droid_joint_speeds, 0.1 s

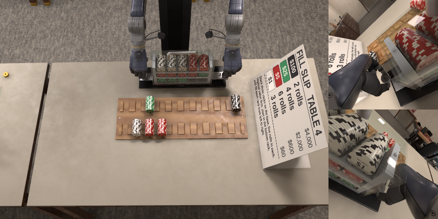R joints 21 -46 -20 122 -10 -42 -6, 276 -144 38, 0 0 -100, 100 1 0, 13, tips 13 27 125, 16 66 125, 7 45 70, -10 41 63, -21 41 56. L joints -24 -42 18 126 4 -49 12, 290 225 60, 0 0 -100, -100 0 0, 13, tips 15 -27 124, 15 -66 125, 6 -45 63, -11 -43 56, -22 -41 51. Torso joints 701. Base. Camera 1061 -5 1303, -43 -3 -90, -1 100 -3

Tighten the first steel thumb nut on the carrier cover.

[0.01, 0.02, 0.00, -0.02, 0.00, 0.00, 0.00, 0.84, 0.001, -0.032, 0.002, -0.008, 0.034, 0.002, 0.000, 0.000, 0.000, 0.000, 0.000, 0.000, 0.000, 0.000, 0.000, 0.00, 0.01, 0.00, 0.00, 0.00, 0.00, 0.00, 1.00, 0.000, 0.000, 0.000, 0.000, 0.000, 0.000, 0.000, 0.000, 0.000, 0.000, 0.000, 0.000, 0.000, 0.000, 0.000, 0.000, 0.000, 0.000, 0.00]
